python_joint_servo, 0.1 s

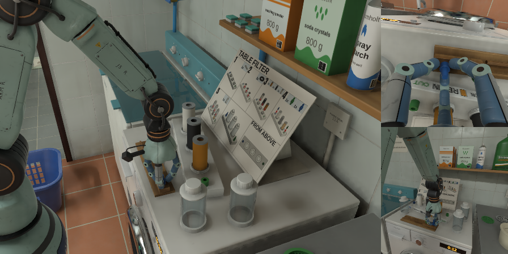R joints 3 6 128 1 36 -71, 335 -15 39, 0 0 -100, 38 92 0, 20, tips 0 -18 146, 15 9 147, -16 9 147. Torso joints 205. Base. Camera 169 -694 659, 29 79 -54, 94 -35 0
arm.servo_j([0.045, 0.096, 2.241, 0.016, 0.621, -1.236])
arm.gripper.move(0.020)
arm.move_thumb(0.000, -0.018, 0.146)
arm.move_index(0.015, 0.009, 0.147)
arm.move_middle(-0.016, 0.009, 0.147)
torso.move(0.205)
base.move(0.000, 0.000, 0.000)

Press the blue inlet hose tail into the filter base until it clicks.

arm.gripper.move(0.001)
arm.move_thumb(0.000, -0.013, 0.146)
arm.move_index(0.010, 0.006, 0.147)
arm.move_middle(-0.011, 0.006, 0.147)
